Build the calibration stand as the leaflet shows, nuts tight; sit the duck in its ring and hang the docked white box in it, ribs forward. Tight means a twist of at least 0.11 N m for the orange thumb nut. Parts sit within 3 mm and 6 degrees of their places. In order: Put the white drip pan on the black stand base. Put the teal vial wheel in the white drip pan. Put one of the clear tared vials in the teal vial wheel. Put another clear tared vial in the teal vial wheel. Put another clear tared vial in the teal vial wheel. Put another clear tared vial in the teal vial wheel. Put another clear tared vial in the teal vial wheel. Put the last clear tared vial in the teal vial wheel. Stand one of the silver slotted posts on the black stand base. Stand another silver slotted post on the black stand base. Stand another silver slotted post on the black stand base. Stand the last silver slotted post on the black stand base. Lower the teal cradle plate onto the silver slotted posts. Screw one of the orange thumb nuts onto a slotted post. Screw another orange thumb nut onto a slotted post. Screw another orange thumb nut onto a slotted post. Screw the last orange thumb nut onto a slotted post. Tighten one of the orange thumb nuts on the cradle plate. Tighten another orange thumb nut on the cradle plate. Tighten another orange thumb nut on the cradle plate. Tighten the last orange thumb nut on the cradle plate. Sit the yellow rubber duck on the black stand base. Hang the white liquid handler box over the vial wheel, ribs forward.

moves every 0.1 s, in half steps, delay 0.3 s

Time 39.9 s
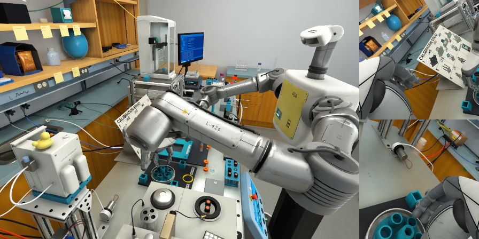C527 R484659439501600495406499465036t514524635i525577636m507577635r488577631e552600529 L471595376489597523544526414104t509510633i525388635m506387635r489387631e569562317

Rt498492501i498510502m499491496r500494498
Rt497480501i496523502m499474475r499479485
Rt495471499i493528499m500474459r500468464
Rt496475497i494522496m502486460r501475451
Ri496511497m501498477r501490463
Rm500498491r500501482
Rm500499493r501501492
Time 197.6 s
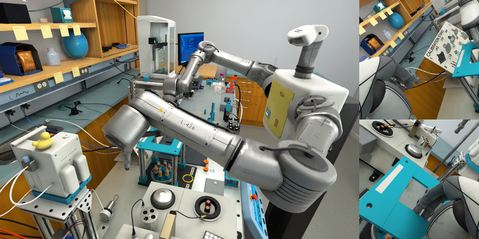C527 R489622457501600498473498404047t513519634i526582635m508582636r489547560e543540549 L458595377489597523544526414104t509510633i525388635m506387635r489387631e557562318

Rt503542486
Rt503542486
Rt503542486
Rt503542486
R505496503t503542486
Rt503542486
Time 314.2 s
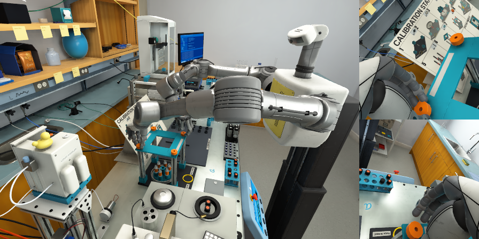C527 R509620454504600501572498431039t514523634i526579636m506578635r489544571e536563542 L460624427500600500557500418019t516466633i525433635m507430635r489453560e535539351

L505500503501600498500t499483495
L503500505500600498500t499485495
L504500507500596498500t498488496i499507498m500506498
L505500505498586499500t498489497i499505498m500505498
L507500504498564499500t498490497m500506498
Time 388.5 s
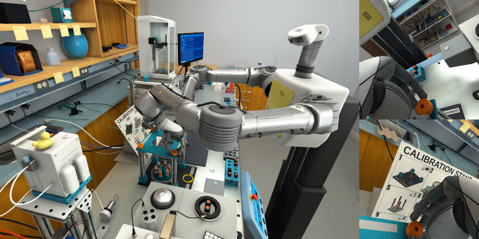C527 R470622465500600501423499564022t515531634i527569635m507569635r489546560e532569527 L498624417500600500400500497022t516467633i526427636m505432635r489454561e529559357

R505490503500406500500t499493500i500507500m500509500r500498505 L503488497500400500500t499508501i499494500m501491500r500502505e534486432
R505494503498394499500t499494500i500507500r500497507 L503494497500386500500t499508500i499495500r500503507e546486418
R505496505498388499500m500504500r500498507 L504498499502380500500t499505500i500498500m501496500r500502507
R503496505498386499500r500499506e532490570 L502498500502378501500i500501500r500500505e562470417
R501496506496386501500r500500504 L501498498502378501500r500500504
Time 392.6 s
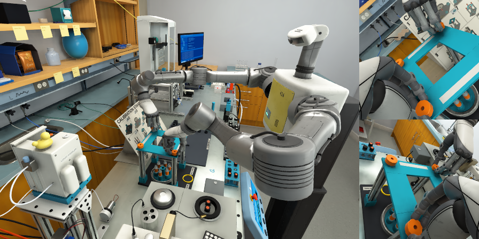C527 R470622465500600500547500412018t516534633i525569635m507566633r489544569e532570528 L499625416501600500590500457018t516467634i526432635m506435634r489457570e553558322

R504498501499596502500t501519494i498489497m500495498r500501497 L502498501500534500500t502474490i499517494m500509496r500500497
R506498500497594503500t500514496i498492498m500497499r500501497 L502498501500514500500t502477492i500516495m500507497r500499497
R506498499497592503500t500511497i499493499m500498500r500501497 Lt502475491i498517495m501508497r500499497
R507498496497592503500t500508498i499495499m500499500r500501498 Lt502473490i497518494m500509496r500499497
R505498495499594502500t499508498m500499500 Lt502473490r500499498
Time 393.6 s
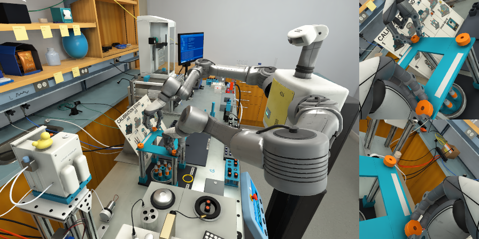C527 R471622466500600500408500460020t516532634i525569636m507567634r489546561e541565553 L499625416501600500568499427017t516467634i526432636m506436634r489455561e556554320

R501498496502588501500t500516495i499493497m500495498r500500499 Lt501474490
R501498496502576501500t500515496i499493498 Lt501474491m500508497
R501498496502550500500t500516496i499492498 Lt501474491
Rt500517495i499491497m500494498 Lt501474490
Rt500516495i499491497 Lt501474491
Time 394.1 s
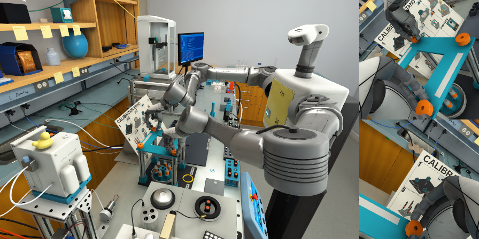C527 R471622465500600500409500541019t516532634i525568635m507567634r489546561e534568536 L499625416500600500568500427017t516467634i526432636m506436634r489453560e556554320

Rt500514496m499495498 Lt501475491
R501498498500500502500t499512497i499493499m499496499 L505500503500502500500t501475491
R501498496500504502500t500505499i500497500m500498500 L504500501500516500500t501475491
R501498498500510500500t500500499i500500499m501500500 L502500501500534500500t500475491m501507497
R501498498500510500500t500499500i500501500m501501500 L502500501500546500500t500475491
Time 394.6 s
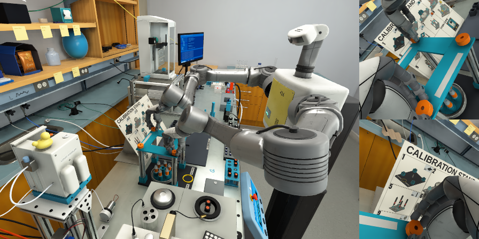C527 R471622465500600500420500560019t516533634i526569635m507567634r489546561e532569529 L499625416500600500568500427018t516467634i526432636m506435635r489453560e556554320

R501496498500502500500i500501500 L502500501500548500500t500475491
R501488498500478500500i500501500m500501500 L504500501500536500500t500475491
R502482500500452500500t500499500i500502500m500502500e508478539 Lt500475491
R504482501500424500500t499494500i500506500m500505499r500499502 Lt500475491i497518493e494494508
R507490502498402500500t499492500i500507500m500508500r500499505 Lt500475491
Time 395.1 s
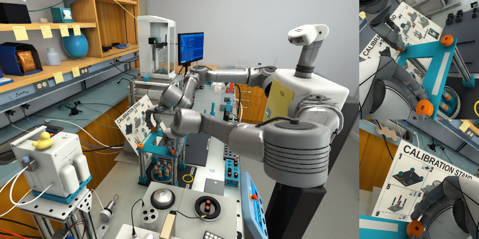C527 R471622465500600501423500564023t515531634i526570636m507570635r489546561e532569528 L498625416500600500545500411018t516467634i526431636m507435635r489453560e555550321

R505494505498390500500m500506500r500499506 Lt500475491i496519493
R506498507498386500500r500499506 Lt500474490i496520493m499509496
R503496505498386500500m500501500r500499505e531486566 Lt501473489
R503496505496388499500r500499504 Lt501472489
R501494504496396499500 Lt501471488i498521492m500510496
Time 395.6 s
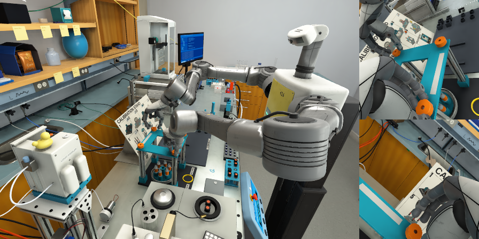C527 R471620464500600501400500501038t514524634i526577635m507578635r489545565e537565544 L499625416500600500539500408018t516466634i526431636m507435635r489453560e555548322

R501496504496404499500e499480496 Lt501471488i498522492
R499496502498408500500 Lt500471488
R498496500498406500500e477538458 Lt500471489
R502496500498402499500 Lt500472489m500509496
R504498499497396497500 Lt500473489i496521492
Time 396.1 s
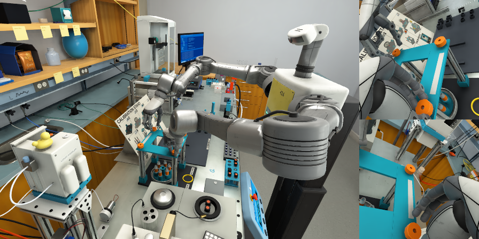C527 R471620465500600501441501419040t514523634i526578635m507579635r489543571e542560554 L499625416500600500539500408017t516466634i526431636m507435635r489453560e555548322

R504498499500392498500 Lt500474490i496520493m500508497
R503496497500400498500 Lt500475490
R505496497501418498500 Lt500475491
R506496499501450498500 Lt500476491i496519493m500507497
Lt500476491
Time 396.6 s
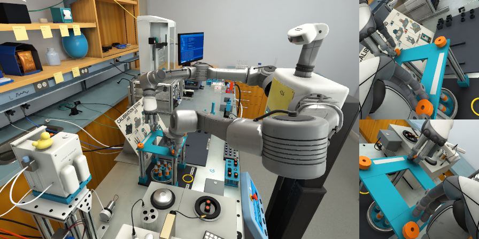C527 R470620465499600499525500403040t514523634i526578635m507579635r489543571e535568538 L498625416500600500539500408017t516466634i527431636m507435635r489453560e555547322

Lt499476491i496520493
Lt500475491
Lt500474490i496521492m499508497
Lt500473490
R506502500t501504500i500496500m500497500 L504500501498512500500t500474490i497521492
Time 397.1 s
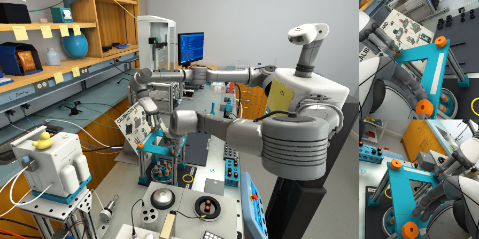C527 R470619465500600499560499420040t514523634i526578635m507579635r489543571e531568521 L499625416500600500539500408018t516466634i526431636m507435635r489453560e554547322

R505510503t501507500i500495500m500494500 L502500500498530500500t500473489i498522492m500509496
R505512505t501505500i500495500m500491500 L502500500498544500500t500472489
R505508503t501504500i500495500m500496500 L502500500500550498500t500472489
R504502501t501504500i500495500m500496500 L502500501500540498500t500472489i497523491
R504500499 L504500501500522500500t499472489
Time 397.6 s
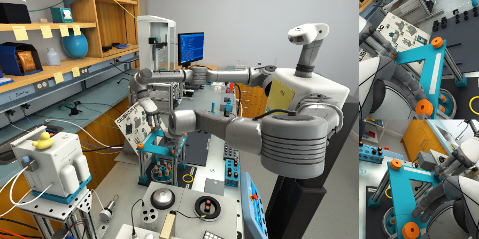C527 R471620465500600499560499420033t515526634i526575635m507576635r489543571e531569521 L499625416500600500531500405017t516466633i525430636m506435635r489453560e554547323

R504500501500512500500m500499500 Lt499472489
R507500502500536500500t501514496i498493498m499494498r500500498 Lt499473489m501508497
R505500505500564500500t502525491i498488496m499489495r500500497 Lt499473490
R505500505498586500500t502525491i498488496r500500497e529504608 Lt499474490
R507500502499598502500t502522492i498487496m500489496r500500497 Lt499474490
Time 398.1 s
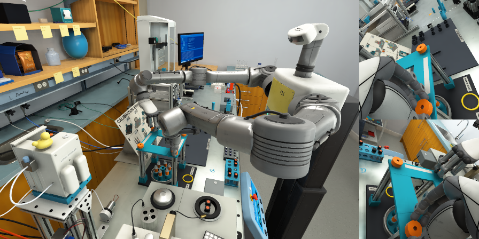C527 R471622465500600500558499419023t515530634i526569636m507570635r489543571e531570522 L499625416500600501506501400017t516466633i527431636m506435634r489453560e551549325

R506498500499602502500t501521493i498488496m500490497r500500497 Lt499474490m500508497
R506500500498602500500t501519494m500491497r500500497 Lt499474490i495521492
R506500499498598500500t501518495i498490497m500492497r500501497 Lt499475490
R507500496499592502500t500514496i498492498m500494498r500501497e516504531 Lt499475491e493506506
R507500496497584503500t500512496i498493498m500495498r500501497e507532513 Lt499475490
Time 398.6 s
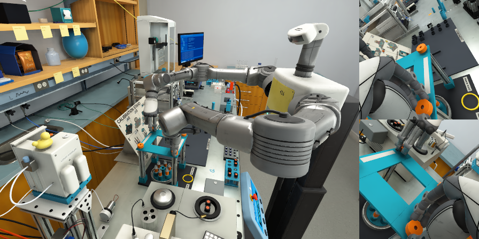C527 R471622465500600501489501401019t516533633i526568635m507568634r489544566e538568547 L499625416500600500506500400017t516466633i528432636m506435635r489453560e551549325

R505498497497566503500t500511497i499495499m500496499e500532500 Lt499474490
R506498499499536502500t500510498r500501498 Lt499474490
Rt500511497m500495498 Lt499474490
Rt500510498r500502499 Lt499474490i495522491
R504500499t499508498i499496499m500496498 Lt499474490
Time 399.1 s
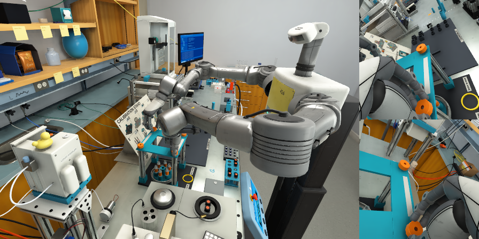C527 R471622465500600500423500436020t516532634i526567635m507568635r489545562e542569555 L499625416500600500506500400017t516466633i527431636m506435635r489453560e551549325

R504500499500508500500t500515496i498493498m500492497r500500501 L502500500500510500500t499474490
R503500497500526500500t502529489i497486495m499485494r500499502 L502500500500526500500t499473489
R503500497500540500500t504540481i496479492m499479490r500499501 L502500500500542500500t499472489i497523491e469522526
R503500497502548500500t504538481 L502500500500550500500t499472489i497524491m501509497
R503500497502542500500t504539481r500501499 L502500500500544500500t499471489
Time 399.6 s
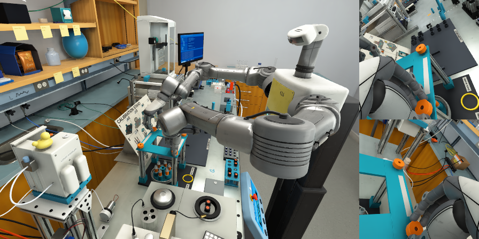C527 R471622465499600500419499441019t516533634i526568635m507569635r489547560e542570555 L499625416500600500504500400017t516466633i525431636m506435635r489453560e551550325

R503498497500526500500t503537483 L504500499498526500500t498472489
Rt503535485i497481493m498481492 L504500499498510499500t498473490m501508497
Rt502533486i497483494m499483493 Lt498473490m501507497
Rt502530488i497485495m499484494 Lt498474490i496523491
R504500499502508500500t501526490i496487495m500486494r500500499 L505502497500506500500t498475490m501506498
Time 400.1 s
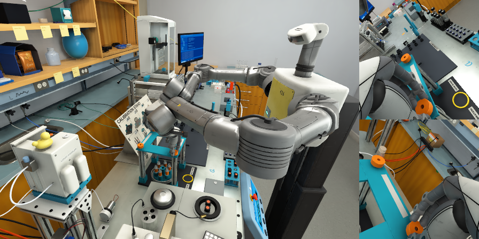C527 R471622465499600500404499470017t516534634i526566635m507568635r489547561e540572551 L498625416500600500472500404017t516466633i526430636m506435635r489453560e546554330

R503500497502526500500t501524491i496488495m500487494 L505502497500516500500t497475490
R503500497500540500500t501522492i497489496m500488495 L503502497498526500500t498474490
R503500497500548500500t501523492 L503502497498530500500t498472489i497525490m500507497
R504500499500544500500t501526490i497487495m499487494 L505500497500526500500t498472489m500505498e481506523
R504500499502526500500t501529489i497486495m499486494 L507500494500516500500t497473489
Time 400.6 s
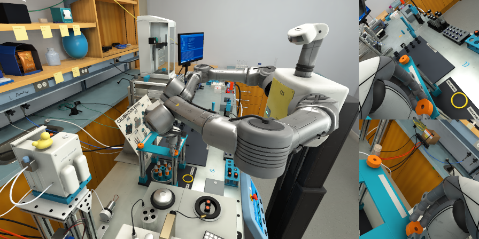C527 R471622465499600500402499478018t516533634i526567635m507568635r489547560e540572550 L498625416500600500467500406018t516466633i525430636m506436635r489453560e545555331

Rt502530488i497485495m499485493 Lt497473489m501503499
R504500499t502532487m500484493 Lt497473490
Rt502532487 Lt497473490
R503500497500508500500t502531487m500485493 Lt497483494i500516495m501502499
R503500497500526500500t501530488 Lt499497499i500503499m500501500
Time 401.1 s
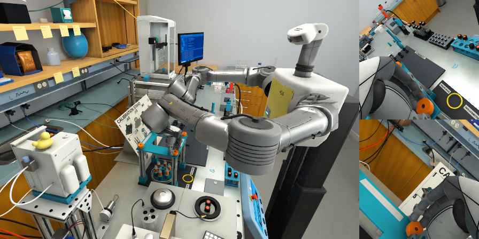C527 R471622465499600500400499505017t516533634i527566635m506567635r489547560e538574545 L498625417500600501451501413016t516465633i523430636m506438634r489453560e542556334

R501500496500542500500t501529489m499486494e486502460 Lt500501500i499499500m500499500
R501500496502550500500t501528489i495486495 L507498494
R503500495502544500500t501528489i496487495m499487494 L507492494i499500500m500498500
R503500497502526500500t501527490i496488495 L505484495t500501500i499500500
Rt501527490 L505478497t499504500i499497500m501495500
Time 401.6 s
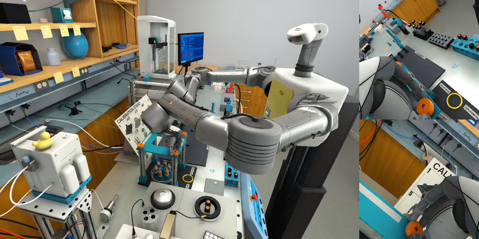C527 R471622465499600500402499520017t516533634i528565635m507567635r489547560e536574541 L498625417500600501451500413018t516467633i524428636m506438634r489453560e542556334

Rt501527490i496488496 L508474498t499508500i501494499m501488499r500502504
R504500499500502500500t501529489m499485493 L506478499t499509500i502493499m502485499r500501505
Rt502529489i496486495m499484493 Li502497499m501490500r500501506
Rt501529489 Lt499503501m500497501r500501506
Rt501528489 Li501502500m500501501r500501505
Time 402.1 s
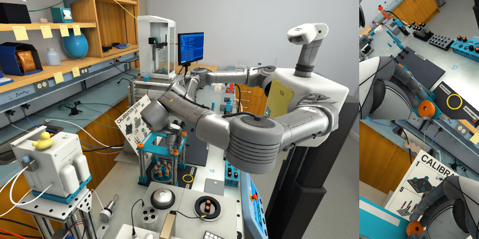C527 R471622465499600501408499538018t516533634i527566635m507569635r489547560e534574536 L499622416500600500451500413029t515471633i523424636m506430635r489454561e542554334

Rt501528489 Lr500501504
Rt501528489 Lm500501500r500501502
Rt501529489
Rt501529489 L504496501
Rt501528489
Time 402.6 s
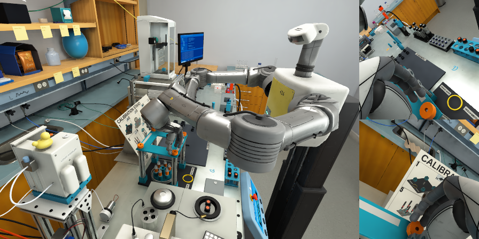C527 R471622465499600501408499539018t516534634i526566635m507569635r489547560e534574535 L498620416500600500451500413041t514477634i525422635m507421635r489456571e542554334

Rt501528489
Rt501528489
Rt501528489
Rt501525491i497487495m499486494
R504498499500506500500t500511497i499495498m500494498
R504498499500512500500t500499500i500501500m501500500
R504498499500512500500m500501500
R504496501500504500500i499501500
R504490501500482500500t500499500i499501500m500500499 L503498503
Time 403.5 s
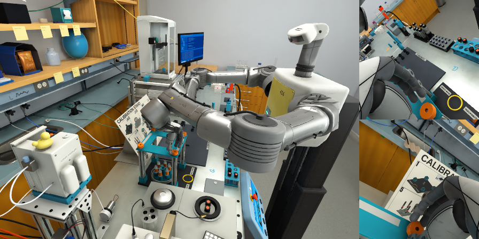C527 R471622465499600501408499539018t516533634i527566635m507569635r489547560e534574535 L499620416500600500451500413040t514477634i525422635m507421635r489457571e543554334

R505482503500454500500t500498500i500502500m500501500
R503482505500424500500t499494500i500506500m500504499r500499502e520482565
R504490507498404499500t499492500i500509500m500508499r500498506e528482578
R503496505498392499500i499507500m500506500r500497507
R501498506498388500500m500502500r500498507
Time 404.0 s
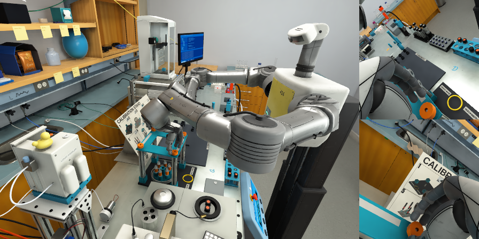C527 R471621464499600501405499530024t515531634i526569635m507573636r489547560e535574538 L498620416500600500451500413040t514477634i525422635m507421635r489457571e542554334

R500498506498392500500r500499505
R500496506496396499500t500499500
R499494504496402499500r500500502
R499496502498404499500
R500496500498406500500
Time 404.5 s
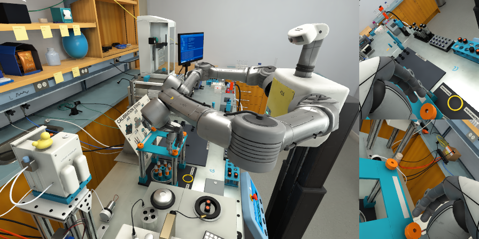C527 R471620465500600502418501442039t514523634i526578636m507579635r489543569e542569554 L499620416500600500451500413040t514477634i525422635m507421635r489457571e542554334

R501494498498412499500
R504496499498430499500
R504496499498460499500
hold
hold
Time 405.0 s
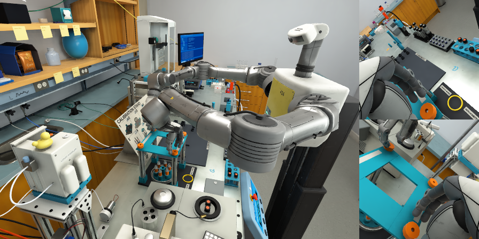C527 R471620465499600500488500401040t514523634i526578636m507579635r489543571e539568548 L499620416500600500451500413040t514477634i525422635m507421635r489457571e542554334

hold
hold
hold
hold
R502498501
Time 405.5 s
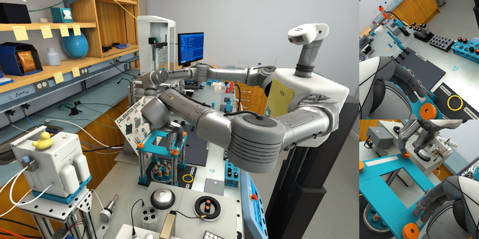C527 R471619465500600499506499400040t514523634i526578636m507579635r489543571e537570544 L499620416500600500451500413040t514477634i525422635m507421635r489457571e542554334

R502498501
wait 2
R502504501t500502500i500497500m500498500
R502510501t501506500i500493500m500494500
R502510501t501509501i500491500m500492501
R502506501t502510501i500493500m500490501
Rt501504500i500494500m500495500
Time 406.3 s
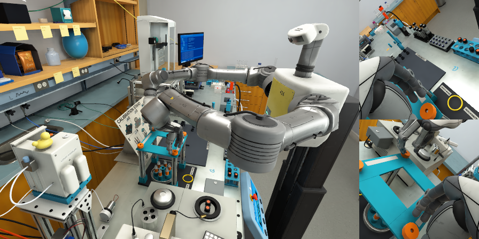C527 R470620465500600499506499400039t514523634i526578636m507578635r489543571e537570543 L499620416500600500451500413040t514477634i525422635m507421635r489457571e542554334

R504502501t500499499i500499499m500495499
Rt502517495i499492498m500493497r500500499
R504504501500504500500t504532488i497485495m499486494r500500497
R504502501500520500500t506545479i496479492m499481490
R504502501500538500500t506543479r500500497e511492526
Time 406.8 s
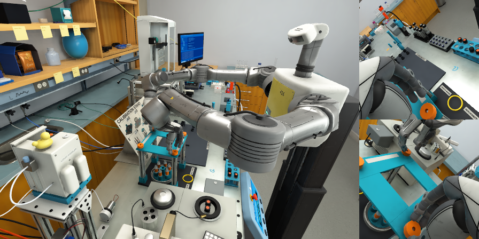C527 R470621465500600499506499400022t515530635i526569636m507568636r489543571e537571543 L499620416500600500451500413040t514477634i525422635m507421635r489457571e542554334

R504504501500552500500t505541481r500500497
R502504501500552500500t504538483r500500497
R503510503500536500500t503529486i499486495m498484492r500500497
Rt502524489i499490496m498487494r500501497
Rt501519492i499493498m499491496r500501497
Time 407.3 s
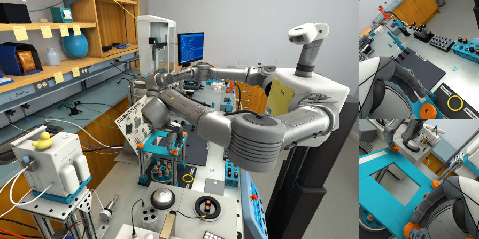C527 R470621465499600500483500401008t517540632i524563634m508566635r489543567e539569548 L499620416500600500451500413040t514477634i525422635m507421635r489457571e542554334

Rt501515494i499495498m500493497r500501497
R504510501t501513495i499496498m500494497
R504504501t500506498i500501500m500499499r500500501
R506498500t498493500i500509501m500508500r500499506
R506496500t497483502i501515502m500513501r500497507
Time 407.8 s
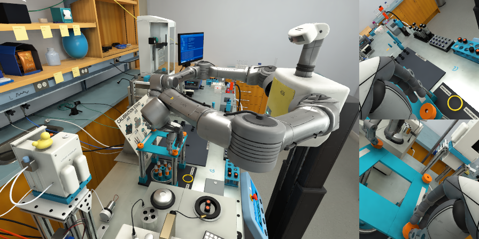C527 R470621465499600500468499405007t517540632i525562634m507564634r489545562e540567551 L499620416500600500451500413040t514477634i525422635m507421635r489457571e542554334

R504494501t497481502i501516502m500513501r500499506
Rt497485502i500508501m500507501r500500505
Rt499495500i500502500r500501503
Rt500501500
Rt500502500
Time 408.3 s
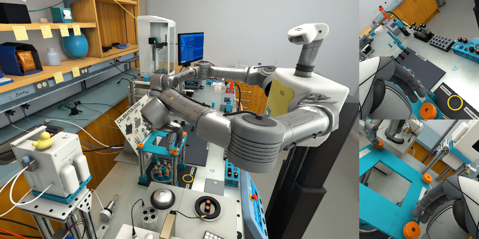C527 R470620465500600500468500405038t514524634i526578635m507578635r489543569e540567552 L499620416500600500451500413040t514477634i525422635m507421635r489457571e542554334

R502504501
R504510501e496506493
R504512501e496506493
R502508501e499504496
R502504501
hold
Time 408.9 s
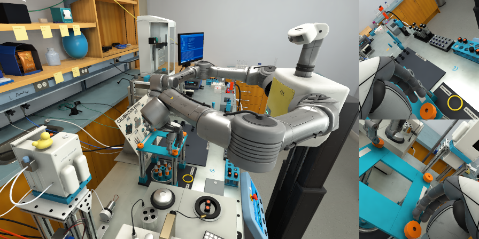C527 R471622465500600500468500405040t514523634i526579635m507579635r489543571e540567552 L499620416500600500451500413040t514477634i525422635m507421635r489457571e542554334

hold
Rt500502500i500498500m500498500
R502500500t501506500i500495500m500495500
Rt501508500i500492500m500492500
Rt502510500i500490500m500490500
Rt500503499i500498499m500498499
R504498501t501516495i499493498m500493497r500500498
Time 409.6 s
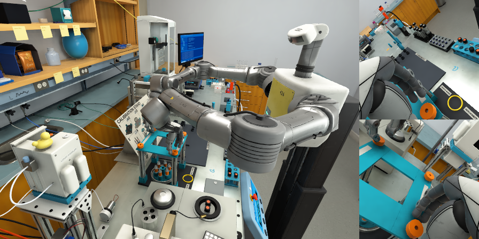C527 R471623465499600500468500405035t514525634i526577635m507577635r489543571e540567551 L499620416500600500451500413040t514477634i525422635m507421635r489457571e542554334

Rt503531488i498486495m499487494r500500497
R504498501498504500500t505540481i497479493m499482492r500500497
R504498499498520500500t504539481i497480492m499484492r500500497
R504498499500536500500t505540481i496478492m499484493r500500497
R506496499500546500500t505539481r500500497
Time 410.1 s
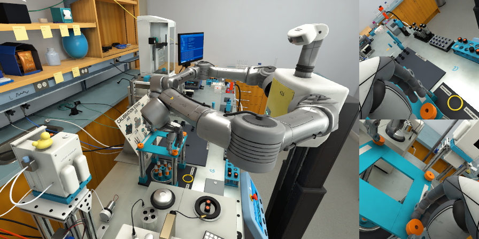C527 R470623465499600500468500405018t516534633i526569635m507567634r489543569e540568552 L499620416500600500451500413040t514477634i525422635m507421635r489457571e542554334

R506498499500546500500t505539481r500501497
R505498497500532500500t504539481i497479492r500501497
Rt504537482i498480492m501486493r500501497
Rt503536484i498481493
Rt503534485i497483494m500487494r500501498 L504498499
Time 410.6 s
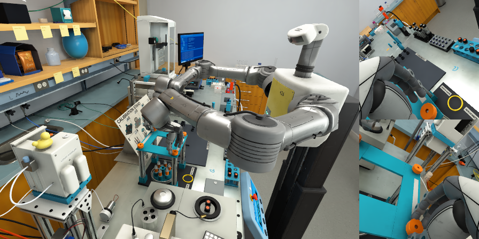C527 R471623466500600500442500418017t516534634i525568635m505565634r489544565e542566555 L499620416500600500451500413040t514477634i525422635m507421635r489457571e542554334

R505498497t502526490i496487496m499490496
Rt500509498i498496499m500497499r500500501
Rt500500499i501500500m501500500
Rt500500499i501500500m500501500
Ri500501500
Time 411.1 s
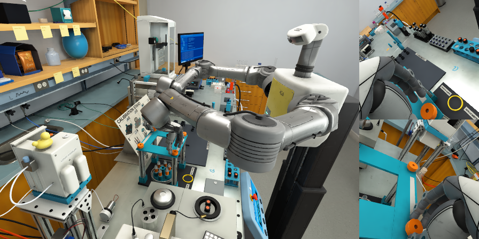C527 R470623466500600500438500422017t516534634i527568635m506566634r489545561e542566555 L499620416500600500451500413040t514477634i525422635m507421635r489457571e542554334

Rt500501500i500502500m500501500
R504498501t500499500i500503500m500503500
Rt499494500i500507500m500508500r500499502
Rt498491500i499509500m500512500r500499505
Rt499493500i499506500m500508501r500499506
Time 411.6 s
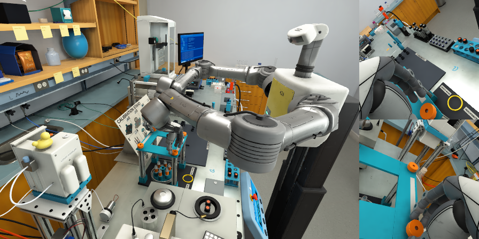C527 R471623465500600500438500422023t515530634i527570635m506568634r489545562e542566555 L499620416500600500451500413040t514477634i525422635m507421635r489457571e543554334

Rt500497500i499502500m500503501r500499506
Ri499500500r500500504
Rt500501500
R502496501
R502494501
